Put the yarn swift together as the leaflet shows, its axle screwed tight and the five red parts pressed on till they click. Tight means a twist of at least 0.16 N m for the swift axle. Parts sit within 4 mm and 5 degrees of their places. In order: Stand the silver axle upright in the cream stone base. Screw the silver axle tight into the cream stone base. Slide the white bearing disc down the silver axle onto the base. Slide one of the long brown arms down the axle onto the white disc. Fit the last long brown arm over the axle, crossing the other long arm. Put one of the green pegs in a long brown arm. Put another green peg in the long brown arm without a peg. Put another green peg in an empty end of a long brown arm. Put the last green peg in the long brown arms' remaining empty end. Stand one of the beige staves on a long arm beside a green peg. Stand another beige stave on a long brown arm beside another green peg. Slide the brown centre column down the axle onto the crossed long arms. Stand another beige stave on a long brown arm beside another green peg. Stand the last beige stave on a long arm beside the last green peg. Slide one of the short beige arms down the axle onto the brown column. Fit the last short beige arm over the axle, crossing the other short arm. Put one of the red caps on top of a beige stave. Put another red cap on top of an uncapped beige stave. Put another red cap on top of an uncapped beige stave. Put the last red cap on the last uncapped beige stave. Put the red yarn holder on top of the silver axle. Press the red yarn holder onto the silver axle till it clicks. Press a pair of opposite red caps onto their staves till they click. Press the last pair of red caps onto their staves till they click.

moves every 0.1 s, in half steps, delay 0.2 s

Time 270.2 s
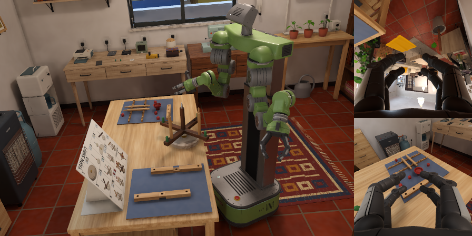C530 R482705711429554545558508581029t518477646i518523647m482523647r482477647e561725729 L586697501470570435590499457037t519527646i518474646m482474646r482526647e602709597

R386546556493478458500
R381554532495468459500
R379560514498460459500
R376562504498456459500
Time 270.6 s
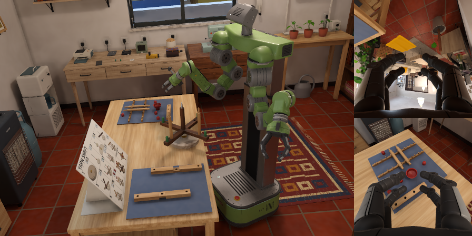C530 R460714722444575534549496587030t518477646i518523647m482523647r482477647e546722722 L586697501470570435590499457037t519527646i518474646m482474646r482526647e602709597

R376560502498456459500
R377556503498458459500
R383542519495464459500
R390528537492472460500
